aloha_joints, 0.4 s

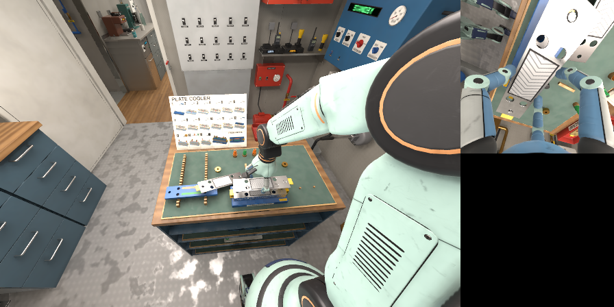R joints -8 12 126 -2 38 10, 373 51 128, 0 -1 -100, 100 1 0, 69, tips 0 -47 147, 34 22 147, -34 22 147. Torso joints 321. Base. Head -5 49. Camera 46 204 680, 66 -5 -75, -8 -100 0
[-0.145, 0.208, 2.200, -0.037, 0.665, 0.167, 0.49, 0.000, -0.047, 0.147, 0.034, 0.022, 0.147, -0.034, 0.022, 0.147, 0.321, 0.000, 0.000, 0.000, -0.080, 0.849]

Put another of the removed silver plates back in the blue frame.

[-0.145, 0.218, 2.202, -0.038, 0.653, 0.168, 0.38, 0.000, -0.030, 0.145, 0.030, 0.012, 0.146, -0.031, 0.014, 0.146, 0.321, 0.000, 0.000, 0.000, -0.080, 0.849]
